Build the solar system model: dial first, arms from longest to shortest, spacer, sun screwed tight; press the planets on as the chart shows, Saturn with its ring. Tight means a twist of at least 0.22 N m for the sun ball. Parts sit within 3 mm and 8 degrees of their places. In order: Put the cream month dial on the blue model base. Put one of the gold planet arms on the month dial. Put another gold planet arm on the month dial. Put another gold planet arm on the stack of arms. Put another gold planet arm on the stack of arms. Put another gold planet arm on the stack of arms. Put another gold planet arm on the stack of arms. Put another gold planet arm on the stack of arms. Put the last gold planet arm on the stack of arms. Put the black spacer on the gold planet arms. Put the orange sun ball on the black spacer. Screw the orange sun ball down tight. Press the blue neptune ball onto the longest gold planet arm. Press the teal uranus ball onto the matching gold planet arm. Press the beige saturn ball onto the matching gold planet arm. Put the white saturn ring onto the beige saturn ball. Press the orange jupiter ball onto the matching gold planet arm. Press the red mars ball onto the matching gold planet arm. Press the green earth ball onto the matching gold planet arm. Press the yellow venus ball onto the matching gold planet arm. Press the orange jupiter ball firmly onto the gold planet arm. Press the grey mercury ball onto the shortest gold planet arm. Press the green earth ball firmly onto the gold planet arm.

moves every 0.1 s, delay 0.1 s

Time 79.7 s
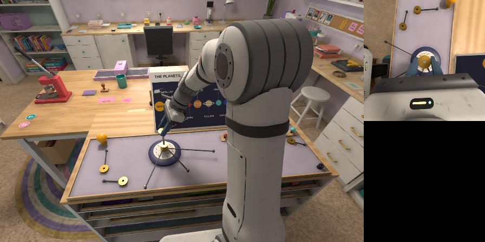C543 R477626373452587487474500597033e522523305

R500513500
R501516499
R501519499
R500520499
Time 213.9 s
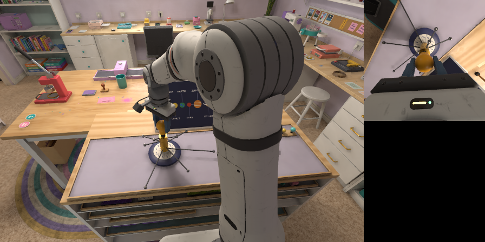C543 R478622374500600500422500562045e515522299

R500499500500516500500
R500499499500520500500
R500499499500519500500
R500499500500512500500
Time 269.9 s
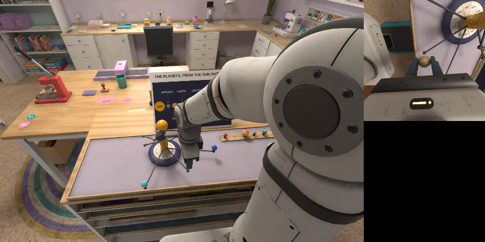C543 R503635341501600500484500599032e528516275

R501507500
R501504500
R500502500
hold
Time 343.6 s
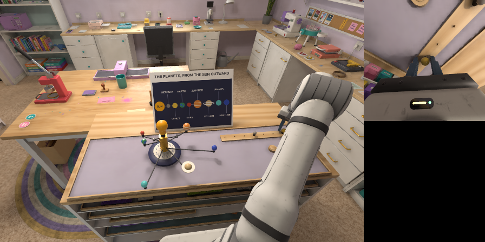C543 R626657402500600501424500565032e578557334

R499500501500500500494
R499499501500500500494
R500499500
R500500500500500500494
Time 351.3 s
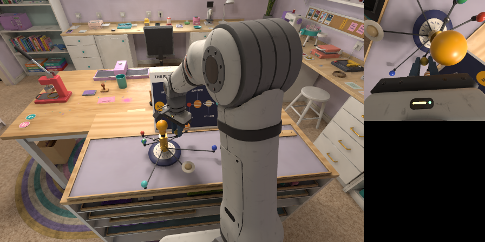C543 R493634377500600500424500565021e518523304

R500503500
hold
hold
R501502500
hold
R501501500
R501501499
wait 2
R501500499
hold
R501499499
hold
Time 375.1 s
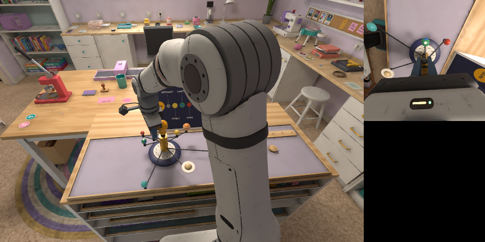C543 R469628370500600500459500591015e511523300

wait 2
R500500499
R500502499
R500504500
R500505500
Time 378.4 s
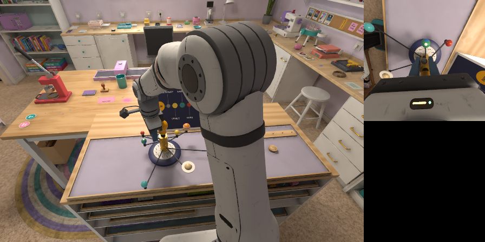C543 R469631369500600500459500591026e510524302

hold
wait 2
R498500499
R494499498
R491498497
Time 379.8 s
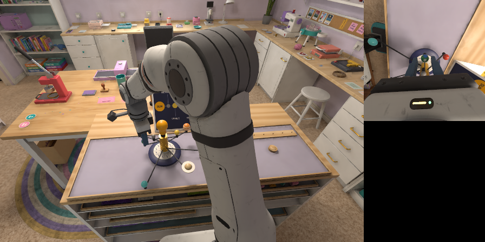C543 R460633367500600500459500591035e506525302

R500507499
R500506499
R500504499
R500502499
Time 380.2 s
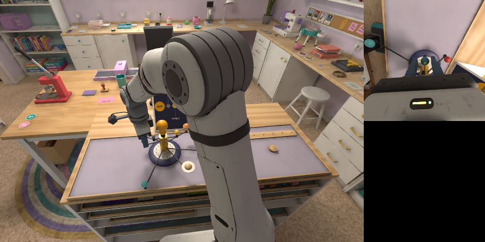C543 R459636367500600500459500591035e505526303

hold
R500500500
hold
R500500500500500500494
R500500501
R500500502
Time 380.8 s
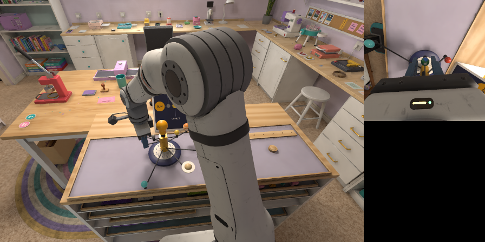C543 R459636366500600500459500591035e505526303

R500500501500500500494
hold
R500498500500500500494
R500496501
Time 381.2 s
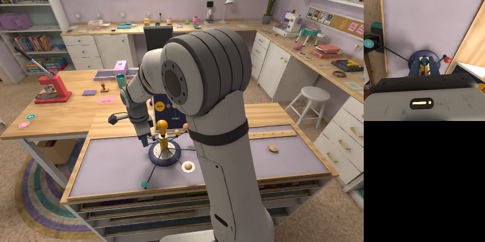C543 R459636367500600500459500591023e504526304

R501493501
R500491500
R500492500500500500494
R500494500
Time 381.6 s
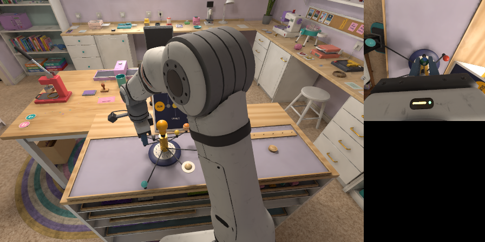C543 R459634367500600500459500591021e505525303

hold
hold
R500501500
R500503500
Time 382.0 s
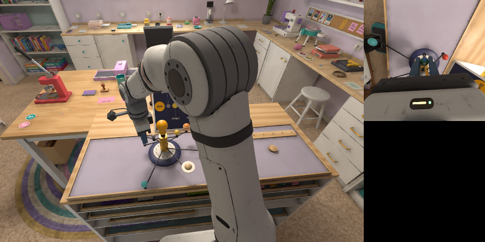C543 R459632367500600500459500591021e506525302

R500503500
R500502500
R500501500
hold
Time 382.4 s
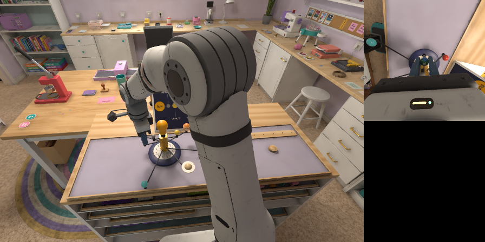C543 R459633367500600500459500591021e505525303

hold
R499501500
R499502499
R500503499
R501504500
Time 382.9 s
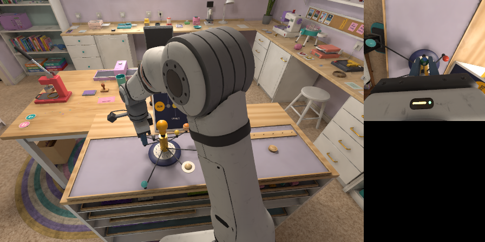C543 R459634367500600500459500591021e505526303

R500505500
R500505500
R500503500
hold
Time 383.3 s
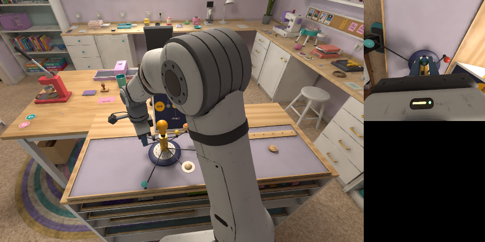C543 R459636367500600500459500591021e504526304

hold
R500501500
R500502500
R500503500
hold
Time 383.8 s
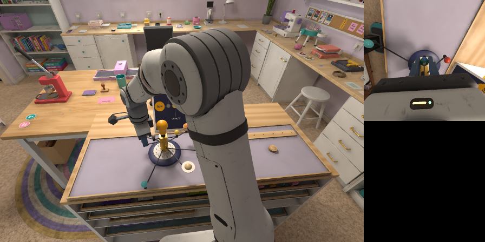C543 R459637367500600500459500591021e504526304

R500502500
hold
hold
hold
R499502500
R499501500
hold
hold
R499500500
R499500501
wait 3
R499501500
hold
R499501500500500500515
R499501500500500500514
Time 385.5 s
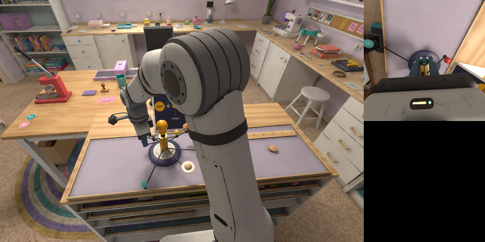C543 R459637367500600500459500591021e504526304

hold
hold
hold
hold
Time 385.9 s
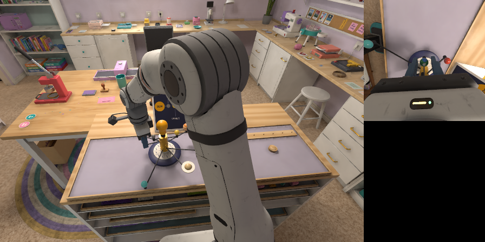C543 R459637367500600500459500591035e504526304

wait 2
R501496500
R501492499
R501488499
R500485499
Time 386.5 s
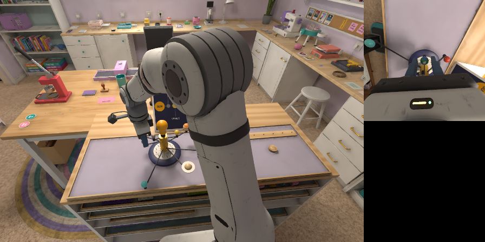C543 R459635367500600500459500591035e505526303

R497480499
R492475497500500500512
R484473494
R475473492500500500522
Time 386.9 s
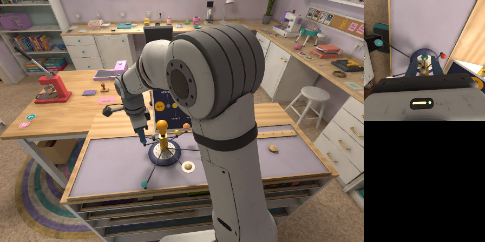C543 R457625366500600500459500591035e506524300

R472473491
R472473489500500500532
R473474488
R474475489500500500540
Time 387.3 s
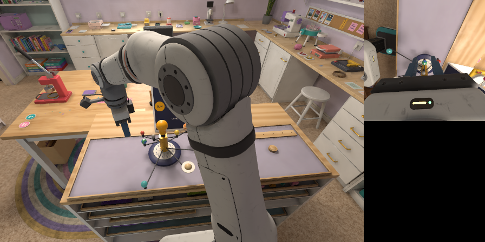C543 R445613362501600500459500591040e504524297

R476478492500500500533
R479481494
R483485495
R487488496
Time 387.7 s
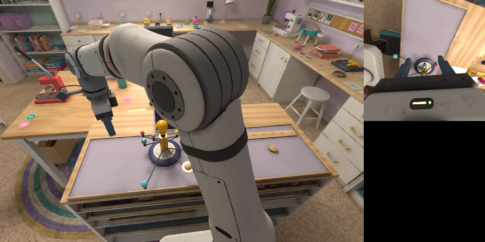C543 R435604358501600501459500591076e501524296

R493494498
hold
hold
hold
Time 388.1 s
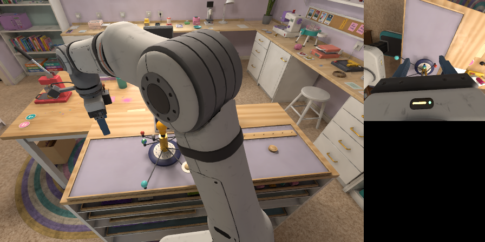C543 R432602357501600500459500591077e499525296

hold
hold
hold
R500499500
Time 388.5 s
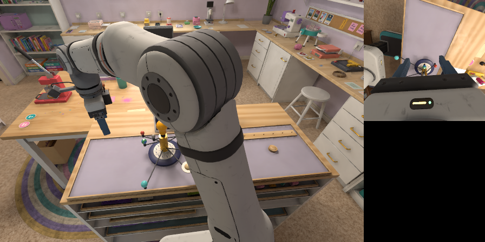C543 R432602357501600500459500591077e499525296

hold
hold
hold
hold
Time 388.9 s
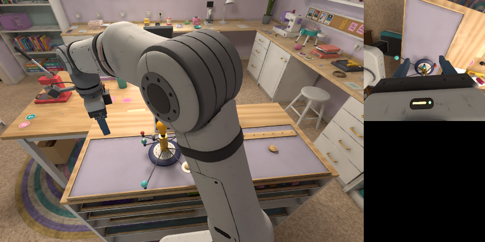C543 R432602357501600500459500591077e499525296

done
